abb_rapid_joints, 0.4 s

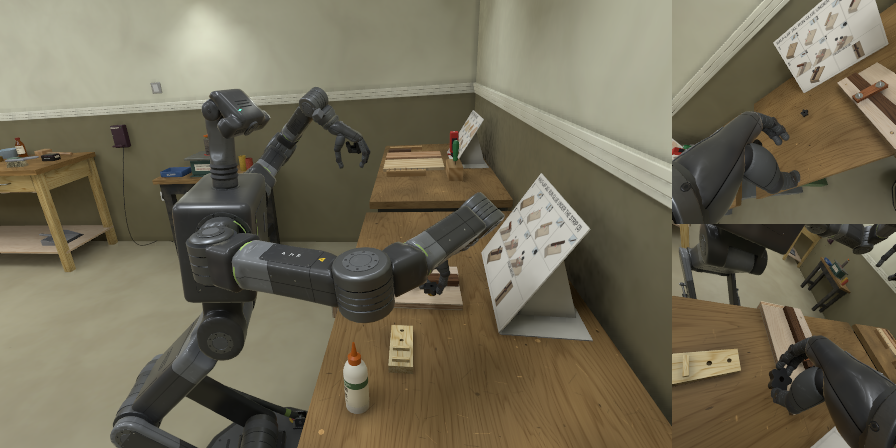R joints 95 34 -83 73 125 -94 -84, 490 -147 968, 0 0 -100, -59 81 0, 25, tips 15 26 124, 24 67 125, 6 64 125, -10 42 56, -22 41 51. L joints 133 77 -80 124 99 -98 44, 349 311 1161, 0 0 -100, -100 7 0, 49, tips 15 -15 125, 23 -79 125, 6 -79 125, -10 -40 66, -21 -39 60. Torso joints 247. Base. Camera 273 -976 1466, 1 93 -37, 100 -4 -7
T_ROB_R: MoveAbsJ [95.0,34.5,-83.2,72.6,125.2,-94.5,-84.2], vmax, fine, tool0;
T_ROB_R: g_MoveTo 25.2;
T_ROB_R: Set_thumb [14.9,25.6,124.1];
T_ROB_R: Set_index [24.3,67.1,125.4];
T_ROB_R: Set_middle [5.7,64.4,124.6];
T_ROB_R: Set_ring [-9.7,42.2,56.1];
T_ROB_R: Set_little [-21.8,41.5,51.3];
T_ROB_L: MoveAbsJ [133.1,77.1,-79.6,123.7,98.6,-97.9,43.9], vmax, fine, tool0;
T_ROB_L: g_MoveTo 49.4;
T_ROB_L: Set_thumb [15.2,-14.6,124.7];
T_ROB_L: Set_index [23.5,-78.9,125.2];
T_ROB_L: Set_middle [6.4,-79.0,125.0];
T_ROB_L: Set_ring [-10.1,-40.1,65.8];
T_ROB_L: Set_little [-21.1,-38.8,59.6];
Set_torso [247.2];
Set_base [0.0,0.0,0.0];

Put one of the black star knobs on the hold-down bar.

T_ROB_R: MoveAbsJ [96.4,20.3,-83.4,67.5,126.3,-95.5,-85.2], vmax, fine, tool0;
T_ROB_R: g_MoveTo 10.3;
T_ROB_R: Set_thumb [16.9,46.4,118.1];
T_ROB_R: Set_index [22.1,55.3,122.1];
T_ROB_R: Set_middle [5.8,57.0,121.8];
T_ROB_R: Set_ring [-9.8,42.1,56.1];
T_ROB_R: Set_little [-21.2,40.7,51.7];
T_ROB_L: MoveAbsJ [132.9,77.2,-79.8,123.8,98.5,-97.6,43.9], vmax, fine, tool0;
T_ROB_L: g_MoveTo 49.1;
T_ROB_L: Set_thumb [14.9,-14.5,124.9];
T_ROB_L: Set_index [23.5,-78.8,125.2];
T_ROB_L: Set_ring [-10.1,-40.1,65.4];
T_ROB_L: Set_little [-20.9,-38.8,59.7];
Set_torso [248.8];
Set_base [0.0,-0.1,0.0];
